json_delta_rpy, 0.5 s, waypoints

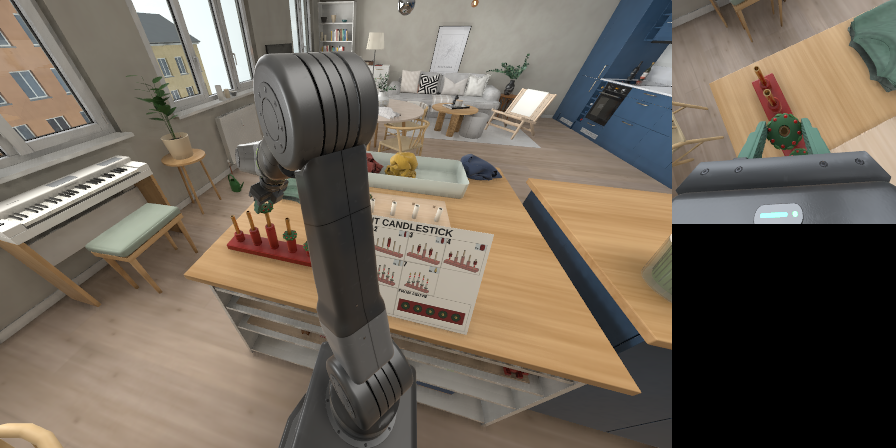R 448 411 228, 18 46 -87, 93 -36 0, 49. Base. Head 15 40. Camera -87 23 666, 74 19 -64, 25 -97 0

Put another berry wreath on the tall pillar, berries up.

{"arm": {"position": {"x": 0.9, "y": -1.0, "z": -61.1}, "grip": 0.35}, "base": {"forward": -0.1, "left": 0.0, "turn_left": 0.0}, "head": {"pan": -0.2, "tilt": 0.0}}
